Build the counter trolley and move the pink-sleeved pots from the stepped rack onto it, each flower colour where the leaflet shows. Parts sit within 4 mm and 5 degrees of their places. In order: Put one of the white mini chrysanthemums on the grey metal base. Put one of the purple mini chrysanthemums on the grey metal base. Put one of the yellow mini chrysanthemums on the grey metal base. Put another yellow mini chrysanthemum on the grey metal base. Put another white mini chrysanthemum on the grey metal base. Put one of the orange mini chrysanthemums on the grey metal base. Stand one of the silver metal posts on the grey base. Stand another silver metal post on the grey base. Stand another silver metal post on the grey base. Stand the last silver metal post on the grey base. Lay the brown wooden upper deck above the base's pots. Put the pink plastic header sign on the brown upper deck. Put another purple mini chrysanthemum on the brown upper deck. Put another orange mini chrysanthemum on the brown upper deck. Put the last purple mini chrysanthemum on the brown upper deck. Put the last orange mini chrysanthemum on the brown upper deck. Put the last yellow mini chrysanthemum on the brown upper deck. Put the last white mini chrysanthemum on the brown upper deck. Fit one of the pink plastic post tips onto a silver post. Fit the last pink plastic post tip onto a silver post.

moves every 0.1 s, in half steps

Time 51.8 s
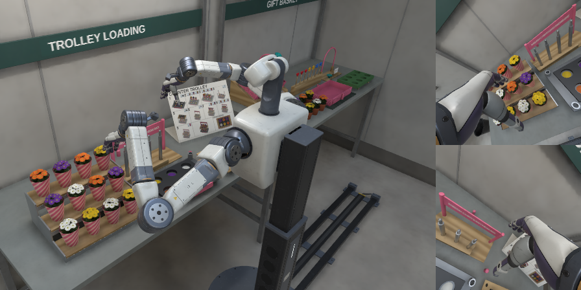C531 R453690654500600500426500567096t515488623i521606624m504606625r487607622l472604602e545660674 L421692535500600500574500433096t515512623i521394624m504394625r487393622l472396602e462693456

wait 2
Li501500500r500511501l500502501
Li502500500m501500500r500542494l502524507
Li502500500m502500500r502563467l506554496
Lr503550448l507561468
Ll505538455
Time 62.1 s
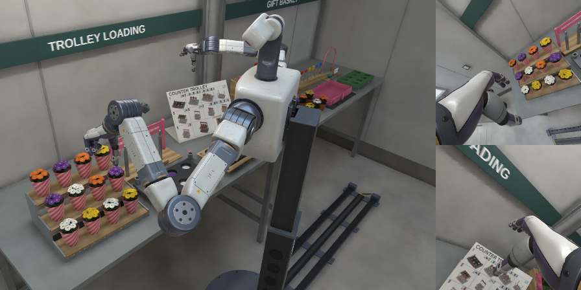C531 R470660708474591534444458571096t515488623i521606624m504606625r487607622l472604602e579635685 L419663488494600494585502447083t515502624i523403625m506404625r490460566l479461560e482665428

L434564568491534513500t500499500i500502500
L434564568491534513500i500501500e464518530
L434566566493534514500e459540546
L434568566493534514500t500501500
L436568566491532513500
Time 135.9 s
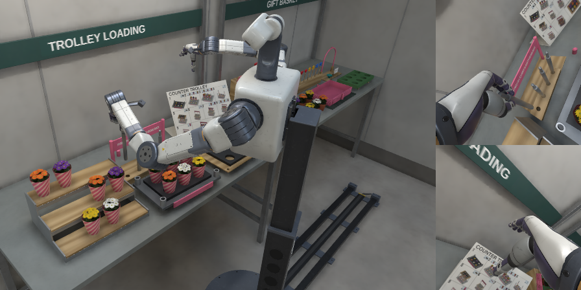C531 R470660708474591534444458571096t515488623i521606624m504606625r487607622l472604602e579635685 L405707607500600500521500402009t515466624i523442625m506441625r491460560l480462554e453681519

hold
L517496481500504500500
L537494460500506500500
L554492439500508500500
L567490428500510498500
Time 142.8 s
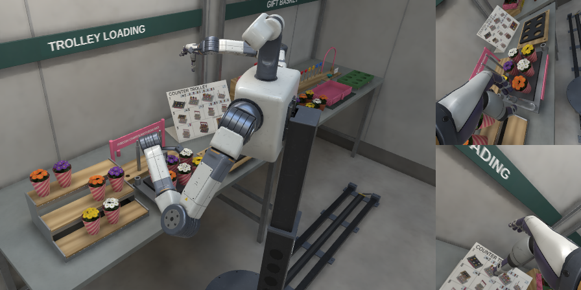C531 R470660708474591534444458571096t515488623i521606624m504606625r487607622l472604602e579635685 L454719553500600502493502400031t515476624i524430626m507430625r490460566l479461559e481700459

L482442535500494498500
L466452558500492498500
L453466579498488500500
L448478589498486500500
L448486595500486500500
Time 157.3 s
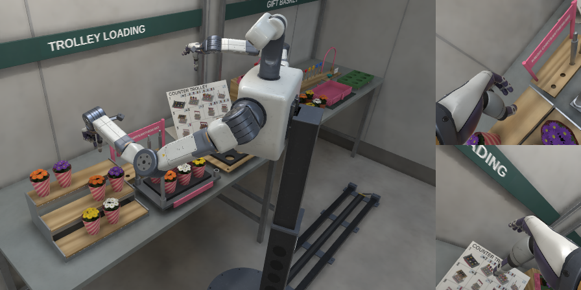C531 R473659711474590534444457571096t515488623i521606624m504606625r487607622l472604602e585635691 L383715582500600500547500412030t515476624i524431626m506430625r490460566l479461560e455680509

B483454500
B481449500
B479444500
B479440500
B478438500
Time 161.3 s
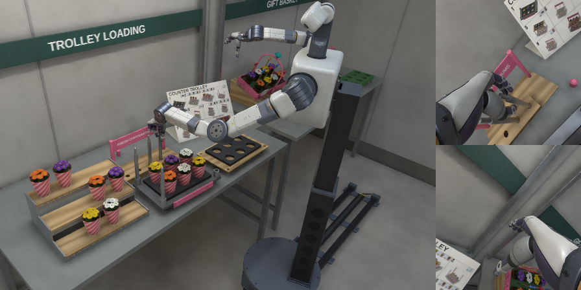C531 R531660775474591534444458571096t515488623i521606624m504606625r487607622l472604602e640635752 L441738646500600500547500412030t515476624i524431626m506430625r490460566l479461560e514686574

L500500500
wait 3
Lt500495500i500506500m500505500
hold
Lt500495500i500506500m500505500
Lt500495500i500506500m500505500
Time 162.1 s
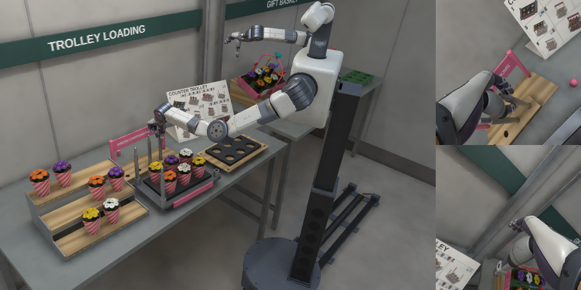C531 R531660775474591534444458571096t515488623i521606624m504606625r487607622l472604602e640635751 L440738646500600500547500412020t515471624i524436626m506435625r490460566l479461560e514686574

Lt500496500i500506500m500505500
Lt500496500i500506500m500505500
Lt500495500i500506500m500505500
Lt500500499i500502500m500503500
Lt501493497i499504498m500502498l500500499
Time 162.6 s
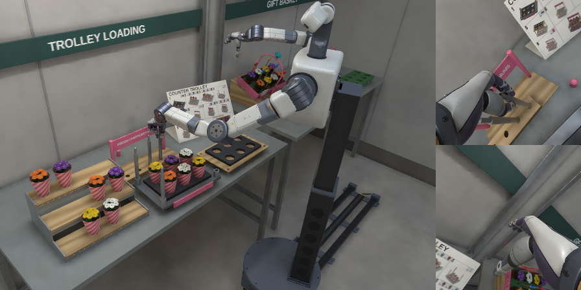C531 R531660775474591534444458571096t515488623i521606624m504606625r487607622l472604602e640635751 L440738646500600500547500412012t515469625i524443626m506441626r490460566l479461560e514686574

Lt501486495i498506497m500505497r500500497l501500498
Lt502480494i498508497m500507497l501500497
Lt502482495i498508497m500507497r500500497
Lt502484495r500500497l501500497
Li498509497m500508496
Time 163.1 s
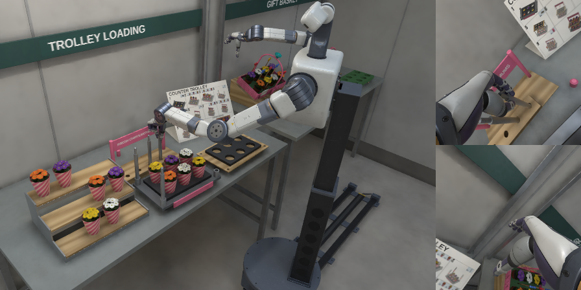C531 R530660775474591534444458571096t515488623i521606624m504606625r487607622l472604602e640635751 L440738646500600500547500412009t515466624i524443626m506440625r490460563l479461557e514686574

Ll501501498
hold
hold
Lm499507497
hold
hold
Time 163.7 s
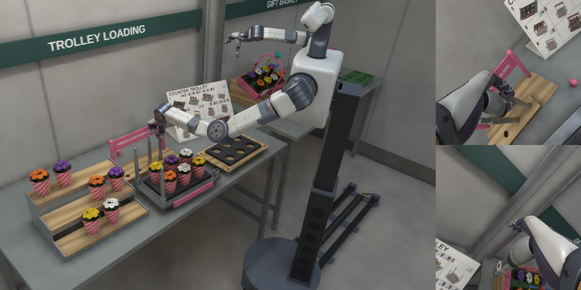C531 R531660775474591534444458571096t515488623i521606624m504606625r487607622l472604602e640635751 L440738646500600500547500412009t515466624i524443626m506441625r491460561l480462554e514686574

hold
hold
hold
L500476500
L500448500
L498420500
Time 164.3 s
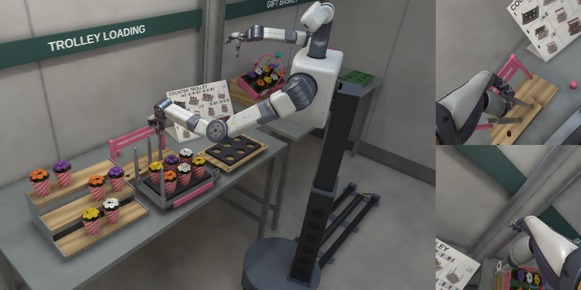C531 R530660775474591534444458571096t515488623i521606624m504606625r487607622l472604602e640635751 L440733646500600500547500412009t515466624i524443626m506441625r491460561l480462554e513685573

L500408498
L500402498
L502410500
L500430500
L500450500
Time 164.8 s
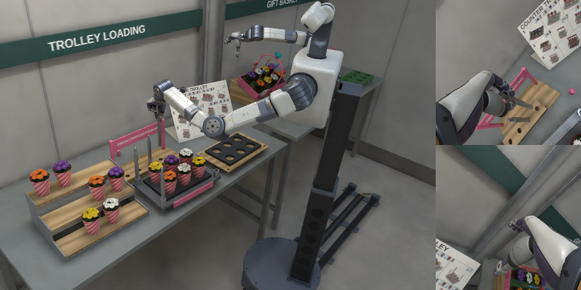C531 R531660775474591534444458571096t515488623i521606624m504606625r487607622l472604602e640635751 L440709646500600500547500412009t515466624i524443626m506441625r491460561l480462554e509679571

L500474500
hold
L500500500
L500500502500502500500
hold
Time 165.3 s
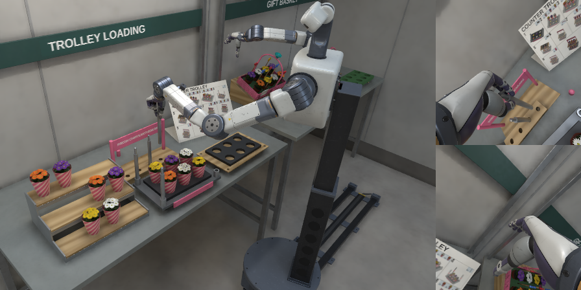C531 R530660775474591534444458571096t515488623i521606624m504606625r487607622l472604602e640635751 L440707646500600500546500411009t515466624i524443626m506441625r491460561l480462554e508678571

hold
L517482491500504500500
L537466480500510500500
L564458466500518500500
L585460455500526498500
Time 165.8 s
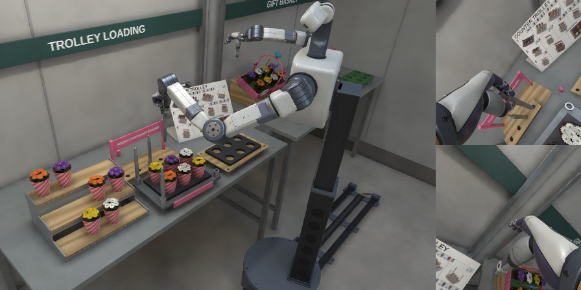C531 R530660775474591533444458571096t515488623i521606624m504606625r487607622l472604602e640635751 L450700641500600500538500407009t515466624i524443626m506441625r491460561l480462554e509680565

L593468450500530498500
L597474450502530498500e518518429
L601480450500530498500
L601484448500530498500
L599488448500532498500
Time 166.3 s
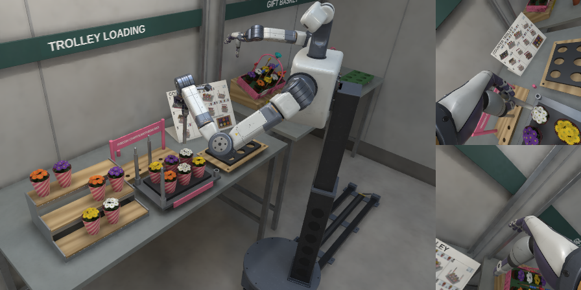C531 R530660775474591533444458571096t515488623i521606624m504606625r487607622l472604602e640635751 L476694628499600501512501401009t515466624i524443626m506441625r491460561l480462554e515685546

L599494448500532496500
L601502448500532496500
L601510450500530498500
L599522450500530498500
L595538452500530498500
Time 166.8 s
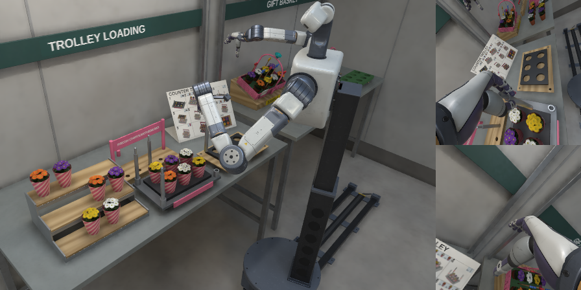C531 R530660775474591533444458571096t515488623i521606624m504606625r487607622l472604602e640635751 L502697615500600501484501401009t515466624i524443626m506441625r491460561l480462554e525689529

L579556461500524498500
L560572470500518496500e559520458
L535568482500512496500
L512552493
L502530498
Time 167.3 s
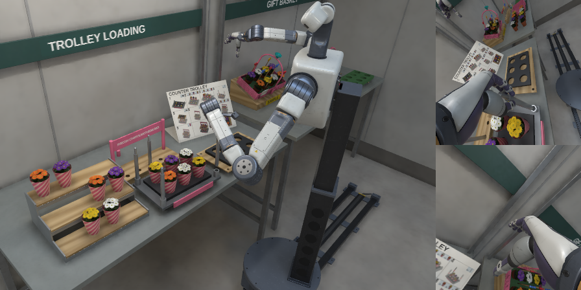C531 R531660775474591534444458571096t515488623i521606624m504606625r487607622l472604602e640635751 L513712609502600502472502404009t515466624i524443626m506441625r491460561l480462554e537693519

hold
hold
hold
L500502500
L500508502
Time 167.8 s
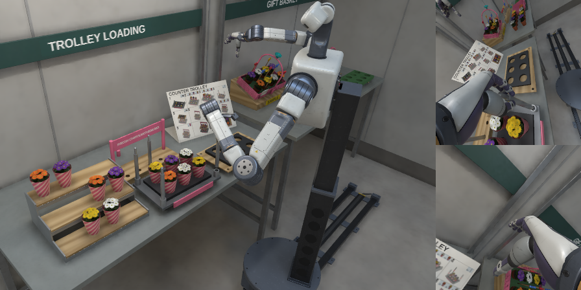C531 R531660775474591534444458571096t515488623i521606624m504606625r487607622l472604602e640635752 L513713609502600502472502404009t515466624i524443626m506441625r491460561l480462554e538693519

L500512502
L500510500
L500510500
L498512500
L500512500
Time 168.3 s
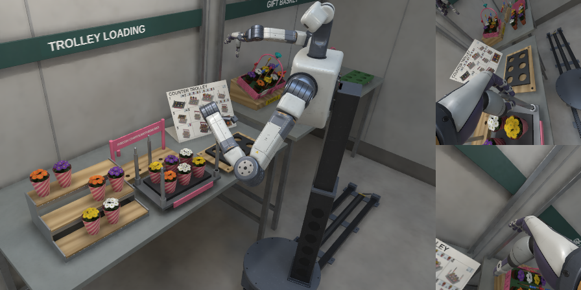C531 R531660775474591534444458571096t515488623i521606624m504606625r487607622l472604602e640635751 L513716609502600501472502404009t515466624i524443626m506441625r491460561l480462554e539694519

L500510500
L500510500
L500512500
L500512500500500502500
L500510500
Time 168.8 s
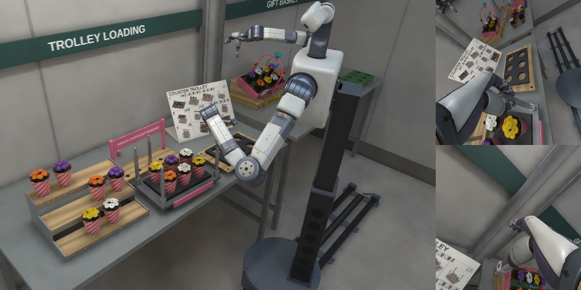C531 R530660775474591534444458571096t515488623i521606624m504606625r487607622l472604602e640635751 L513720609501600501472502404009t515466624i524443626m506441625r491460561l480462554e540694518

L500510500
L500512500
L500512500
L500510500
L500510500
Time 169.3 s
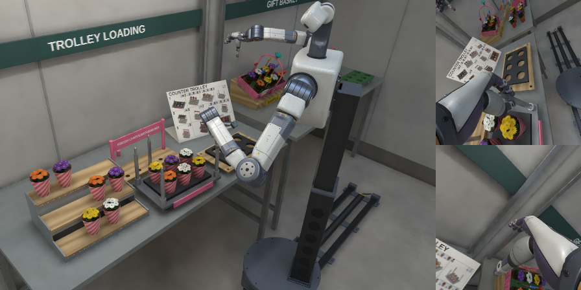C531 R530660775474591534444458571096t515488623i521606624m504606625r487607622l472604602e640635751 L513723609501600501472502404009t515466624i524443626m506441625r491460561l480462554e541695518

L500512500
L500512500
L500510502
L500510502
L500512500
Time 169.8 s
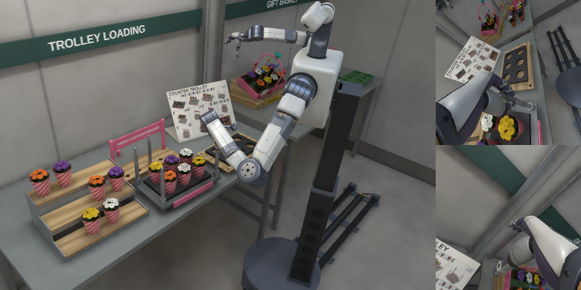C531 R530660775474591534444458571096t515488623i521606624m504606625r487607622l472604602e640635752 L513726609501600501472502404009t515466624i524443626m506441625r491460561l480462554e542696518

L500512500
L502512500
L502508500
L500504500
hold
hold
L500500500
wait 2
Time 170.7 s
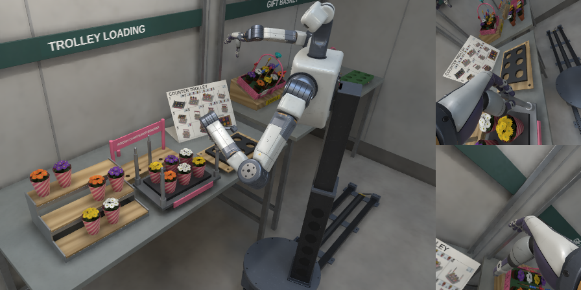C531 R531660775474591534444458571096t515488623i521606624m504606625r487607622l472604602e640635752 L513728609501600501472502404009t515466624i524443626m506440625r491460561l479462554e543696518

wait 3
Lt501491497i499505498m500504498l499500500
Lt500499500i500501500m500501500l499500500
Lt500502500i500498500m500498500l501500500
Lt500504500i500496500m500496500l501500500
Lt500509500i501488500m500491500r500500501l501500501
L498500500t500510500i499487499m500491500r500500502
Lt500505500i499492499m500495500r500499503l500500502
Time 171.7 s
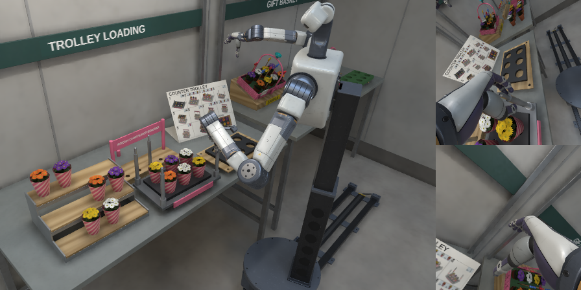C531 R531660775474591534444458571096t515488623i521606624m504606625r487607622l472604602e640635751 L513728609501600501472502404030t515476624i524431625m506431625r491460562l480462555e543696518

Li499498500r499499503l500499503
Lr500500502
Lr500500502l500499503
Ll500500501
Lr500500501l500500501
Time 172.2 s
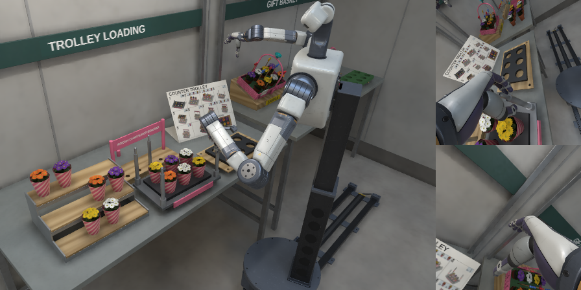C531 R531660775474591534444458571096t515488623i521606624m504606625r487607622l472604602e640635752 L513727609501600501472502404030t515476624i523430626m506430625r490459565l479461559e543696518

hold
L500490500
L502464500
L498440500
L492432501500498500500
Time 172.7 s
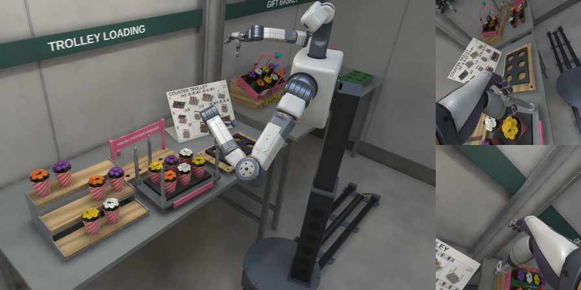C531 R531660775474591534444458571096t515488623i521606624m504606625r487607622l472604602e640635751 L513719609501600502472502404030t515476624i523430626m506430625r490459566l479461559e541695518

L478438507500490498500
L449450515500478498500
L421462521498468500500
L406474526498464500500
L402482528500462500500
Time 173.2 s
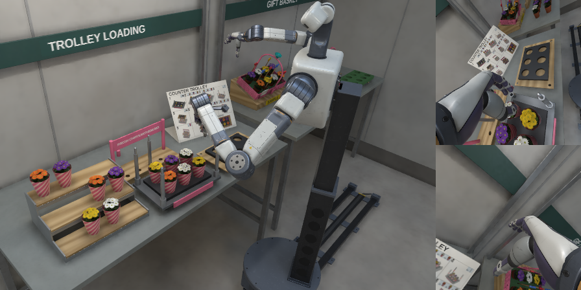C531 R531660775474591534444458571096t515488623i521606624m504606625r487607622l472604602e640635752 L495708614502600501496501400030t515476624i523430626m506430625r490459566l479461559e531692525

L404490528500460500500
L402494528500460502500
L404498526500460502500
L404502526500460502500e473498554
L404504528500460502500
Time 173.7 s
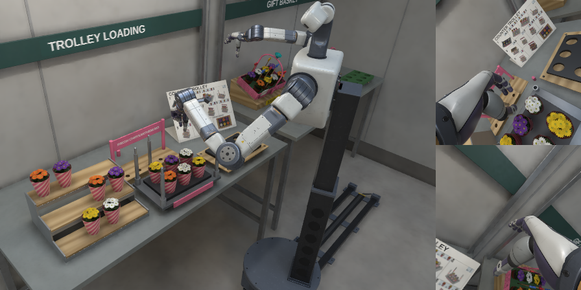C531 R531660775474591534444458571096t515488623i521606624m504606625r487607622l472604602e640635752 L472707621502600501529501404030t515476624i523430626m506430625r490459566l479461559e522691538

L402508528500460502500
L402512528498460502500
L400514528498460502500
L402518528500460502500
L404526526500462502500
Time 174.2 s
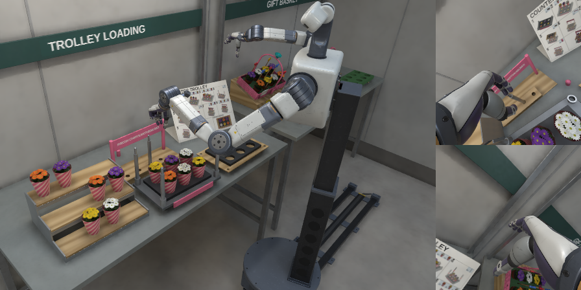C531 R531660775474591534444458571096t515488623i521606624m504606625r487607622l472604602e640635752 L446710628502600501561500421030t515476624i523430626m506430625r490459566l479461559e515687554

L406536526498462504500
L420542523498468504500
L449548515500478502500
L476540506500488502500
L492524501
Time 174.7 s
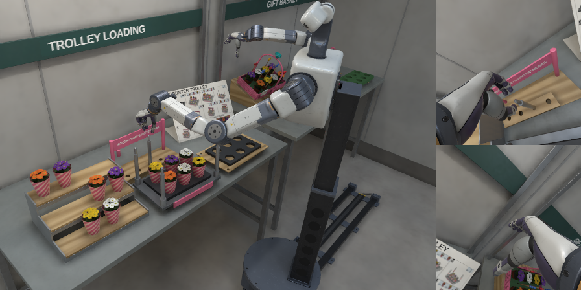C531 R530660775474591534444458571096t515488623i521606624m504606625r487607622l472604602e640635752 L429720633501600500579499438030t515476624i523430626m506430625r490459566l479461559e511683568

hold
hold
hold
L498524500
L498548500
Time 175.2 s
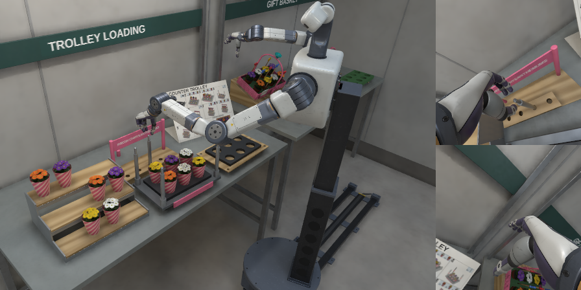C531 R531660775474591534444458571096t515488623i521606624m504606625r487607622l472604602e640635751 L428724633500600500579500438030t515476624i523430626m506430625r490459566l479461559e512683568

L500562500
L502564500
L502556500
L500544500
L500526500
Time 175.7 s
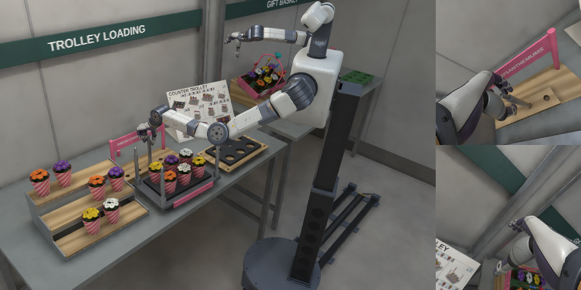C531 R531660775474591534444458571096t515488623i521606624m504606625r487607622l472604602e640635751 L429738633500600500579500438030t515476624i523430626m506430625r490459566l479461559e514686571

hold
hold
hold
Lt500496500i500506500m501505500
hold
Lt500496500i500506500m500505500
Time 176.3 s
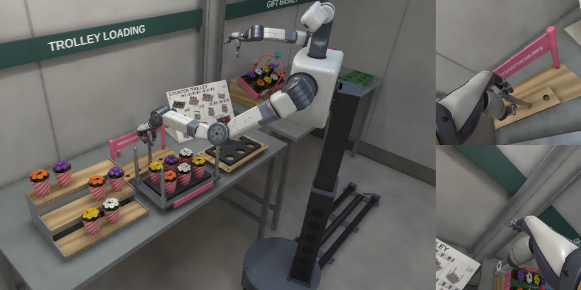C531 R531660775474591534444458571096t515488623i521606624m504606625r487607622l472604602e640635752 L429738633500600500579500438024t515473624i523435626m507434625r490459566l479461559e514687571

Lt500496500i500506500m500505500
Lt500496500i500506500m500505500
Lt500496500i500507499m500505500
Lt500496500i500507499m500505500
Lt500501500i500501500m500505500
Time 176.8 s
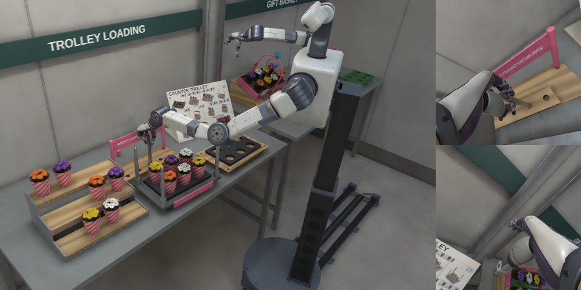C531 R531660775474591534444458571096t515488623i521606624m504606625r487607622l472604602e640635752 L429738633500600500579500438013t515469624i524442626m506440626r490459566l479461559e514687571

Lt500497499i500502499m500501499
Lt501489497i499504498m500503498r500500499l500499499
Lt501485496i499505498m499504497r500500497l501500497
Lt501487496l501500497
Li499506498m499506497r500500497l501500497
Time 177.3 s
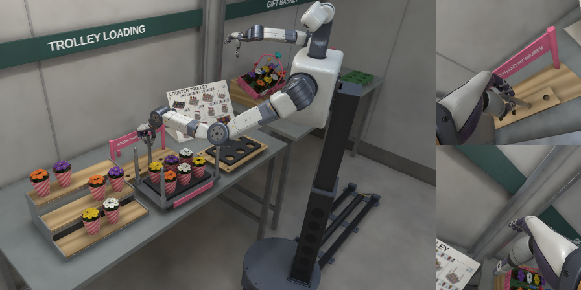C531 R530660775474591534444458571096t515488623i521606624m504606625r487607622l472604602e640635752 L429738633500600500579500438010t515467624i524443625m506441625r490459563l479461556e514687571

Ll501501498
Lt501489497l501501498
Li498506498
hold
hold
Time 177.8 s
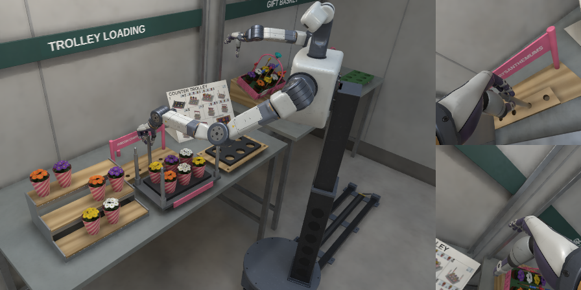C531 R530660775474591534444458571096t515488623i521606624m504606625r487607622l472604602e640635752 L429738633500600500579500438010t515467624i524444625m505442625r491459561l480462554e514687571

hold
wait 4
L500474500
L500448500
L500422500
L500408500
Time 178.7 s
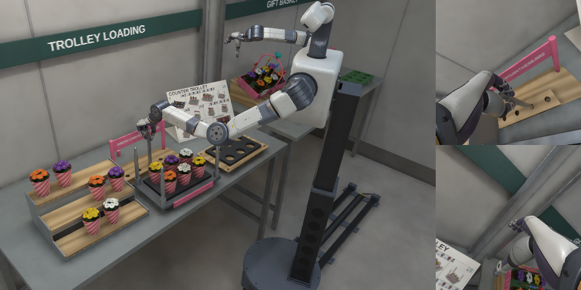C531 R530660775474591534444458571096t515488623i521606624m504606625r487607622l472604602e640635752 L429729633500600500579500438010t515467624i524444625m505442625r491459561l480462554e513685569

L500402500
L500408500
L500426500
L500450500
L500474500
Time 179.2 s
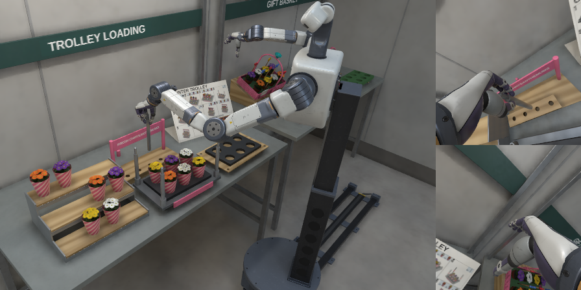C531 R531660775474591534444458571096t515488623i521606624m504606625r487607622l472604602e640635751 L429708633500600500579500438010t515467624i524444625m505442625r491459561l480462554e509680568

hold
hold
hold
L526496506
L555492511
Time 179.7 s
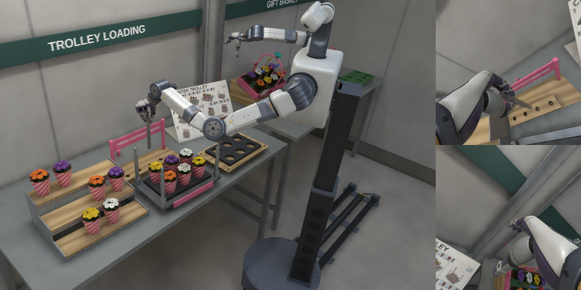C531 R530660775474591534444458571096t515488623i521606624m504606625r487607622l472604602e640635751 L430707633500600500579500438010t515467624i524444625m505442625r491459561l480462554e510680567

L581488517
L597486522502500500500
L605490523
L607494523e527534482
L607500525
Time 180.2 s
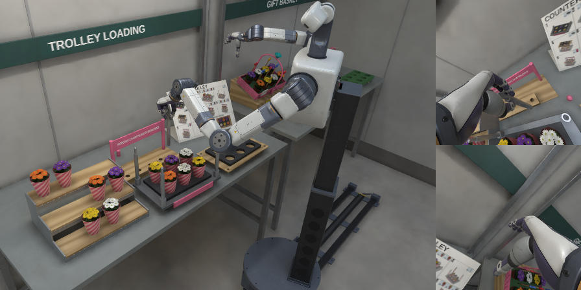C531 R531660775474591534444458571096t515488623i521606624m504606625r487607622l472604602e640635751 L453704638499600501579501438010t515467624i524444625m505442625r491459561l480462554e517691561

L605506525
L599520522
L587532519
L555540513500500498500
L526540508
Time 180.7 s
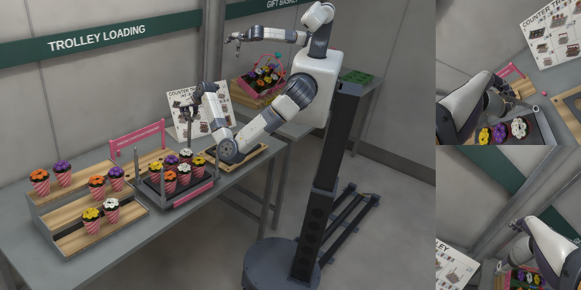C531 R531660775474591534444458571096t515488623i521606624m504606625r487607622l472604602e640635752 L479710644500600501579501438010t515467624i524444625m505442625r491459561l480462554e526699560

L508526502
hold
hold
hold
hold
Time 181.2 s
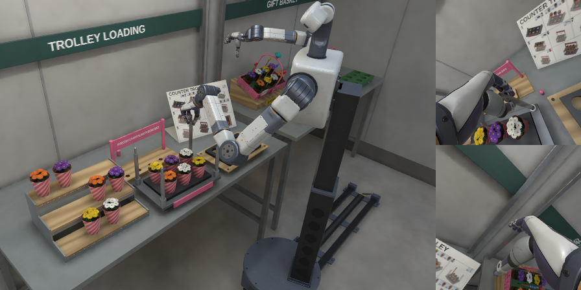C531 R530660775474591534444458571096t515488623i521606624m504606625r487607622l472604602e640635751 L480713644500600501579501438010t515467624i524444625m505442625r491459561l480462554e527701559

L500504500
L498510498
L498512498
L498510500
L500510500
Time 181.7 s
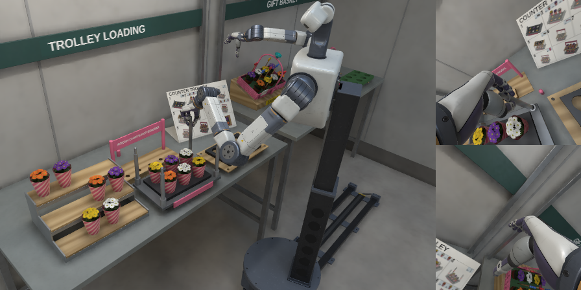C531 R530660775474591534444458571096t515488623i521606624m504606625r487607622l472604602e640635751 L479716644500600501579500438010t515467624i524444625m505442625r491459561l480462554e528701559

L502512500
L500512500
L500512500
L500512500
L500512500
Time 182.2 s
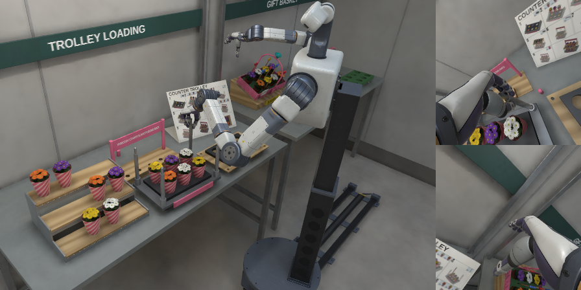C531 R530660775474591534444458571096t515488623i521606624m504606625r487607622l472604602e640635752 L479718644500600501579500438010t515467624i524444625m505442625r491459561l480462554e529702558

L500510500
L500510498
L500510498
L500512500
L500512500
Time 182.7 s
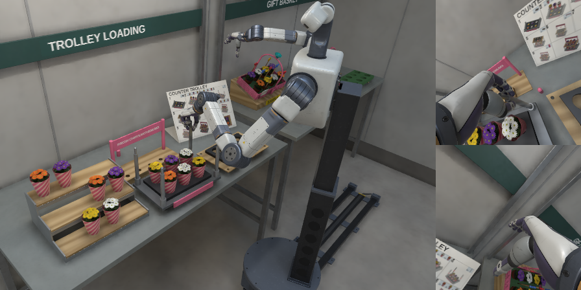C531 R531660775474591534444458571096t515488623i521606624m504606625r487607622l472604602e640635752 L479721644500600501579501438010t515467624i524444625m505442625r491459561l480462554e530703558

L500512500
L500510500
L500510500
L500510500
L500512500
